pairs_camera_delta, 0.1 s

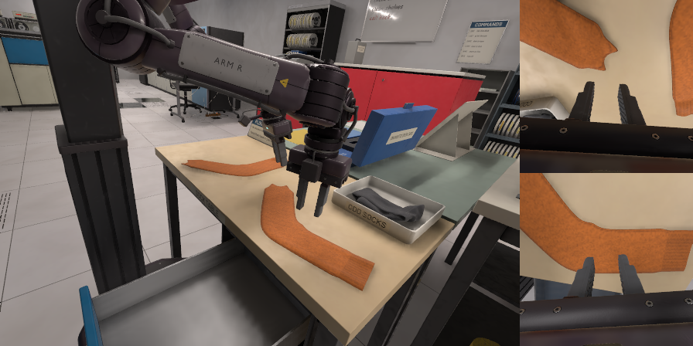R 105 71 511, -9 90 42, 82 31 -48, 30. L 65 -39 733, 20 90 39, -28 -33 90, 30. Base. Camera 530, 8 -90 -42

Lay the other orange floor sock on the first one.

R: position x=+30 y=+23 z=-27 rotation rx=-0.3 ry=+1.8 rz=+0.8 | L: position x=-3 y=+14 z=-14 rotation rx=+1.5 ry=+8.2 rz=+2.3
